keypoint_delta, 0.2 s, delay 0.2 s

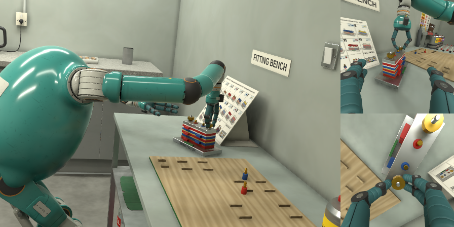R 217 453 1737, 0 100 0, 40 0 92, 23, tips 0 -20 145, 12 20 146, -12 20 147. L 32 454 1877, 84 9 -53, -54 0 -84, 126, tips 0 75 145, 12 -74 147, -12 -74 147. Base. Camera 583, 3 24 97, 99 -11 0

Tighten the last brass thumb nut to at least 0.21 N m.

R500499500498500520502501480t500506499i500495499m500494499 L500500500 B500500500
